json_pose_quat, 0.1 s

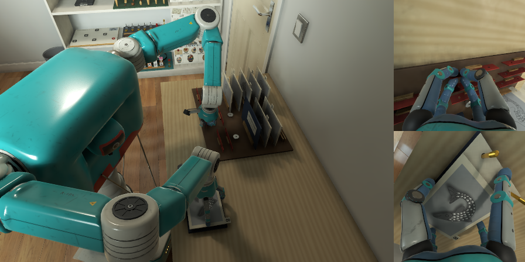R 418 2 788, 1 -2 -100, 88 47 0, 114, tips 0 -64 124, 85 0 117, 0 63 123, -85 0 117. L 317 350 792, -17 30 -94, -94 23 24, 10, tips 0 11 123, 12 0 123, 0 -13 123, -12 0 123. Base. Camera 527 -369 1549, -22 64 -74, 94 33 0
{"right": {"position": [0.418, 0.002, 0.788], "rotation": [0.007, 0.513, 0.858, -0.005], "gripper": 0.114, "thumb": [0.000, -0.064, 0.124], "index": [0.085, 0.000, 0.117], "middle": [0.000, 0.063, 0.123], "ring": [-0.085, 0.000, 0.117]}, "left": {"position": [0.317, 0.350, 0.792], "rotation": [0.023, -0.594, 0.785, 0.171], "gripper": 0.010, "thumb": [0.000, 0.011, 0.123], "index": [0.012, 0.000, 0.123], "middle": [0.000, -0.013, 0.123], "ring": [-0.012, 0.000, 0.123]}, "base": [0.000, 0.000, 0.000]}

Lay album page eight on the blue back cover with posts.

{"right": {"position": [0.419, 0.002, 0.816], "rotation": [0.006, 0.502, 0.865, 0.001], "gripper": 0.121, "thumb": [0.000, -0.068, 0.124], "index": [0.086, 0.000, 0.117], "middle": [0.000, 0.067, 0.123], "ring": [-0.085, 0.000, 0.116]}, "left": {"position": [0.316, 0.350, 0.792], "rotation": [0.024, -0.595, 0.785, 0.170], "gripper": 0.001, "thumb": [0.000, 0.006, 0.123], "index": [0.007, 0.000, 0.123], "middle": [0.000, -0.008, 0.123], "ring": [-0.007, 0.000, 0.123]}}
